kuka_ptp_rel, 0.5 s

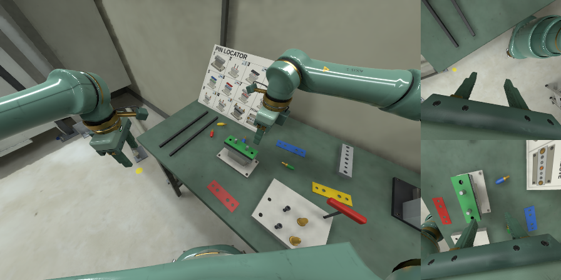R joints 98 49 -90 112 -125 110 -18, 450 -212 146, -1 0 -100, 72 -69 -1, 60. L joints 88 53 -79 121 127 -117 17, 414 214 142, -1 -2 -100, -100 -1 1, 61. Torso joints 321. Base. Camera 149 -7 502, 63 -6 -77, -10 -100 0

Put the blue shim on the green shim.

R: PTP_REL {A1 -5.69, A2 13.44, A3 -3.54, A4 -6.93, A5 0.14, A6 -10.39, A7 -18.96}
L: PTP_REL {A1 0.03, A2 -0.03, A3 -0.02, A4 0.03, A5 0.01, A6 -0.01, A7 0.06}
